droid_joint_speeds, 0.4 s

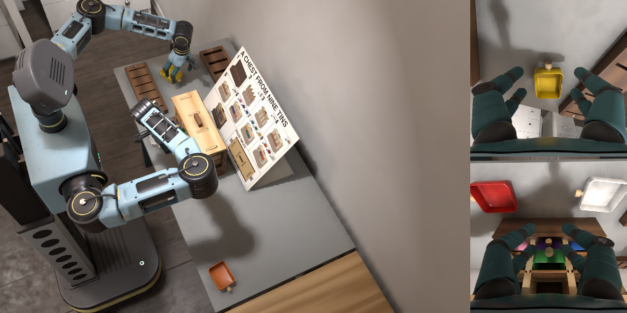R joints 98 11 -103 118 73 -82 19, 364 31 117, 33 0 -94, -1 100 0, 35, tips 19 -25 131, 19 27 131, -19 27 132, -19 -27 132. L joints 87 56 -99 84 85 -85 53, 512 361 68, -6 13 -99, -91 -41 0, 71, tips 19 44 131, 19 -43 131, -19 -43 131, -19 43 131. Torso joints 654. Base. Camera 151 -723 1352, 27 43 -86, 91 -41 8

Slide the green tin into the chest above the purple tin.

[0.00, 0.00, -0.01, -0.01, -0.02, 0.00, 0.00, 0.90, 0.000, 0.018, -0.004, 0.000, -0.026, -0.009, 0.000, -0.026, -0.009, 0.000, 0.027, -0.009, 0.00, 0.00, 0.00, 0.00, 0.00, 0.00, 0.00, 0.36, 0.000, 0.000, 0.000, 0.000, 0.000, 0.000, 0.000, 0.000, 0.000, 0.000, 0.000, 0.000, 0.000, 0.000, 0.000, 0.000]
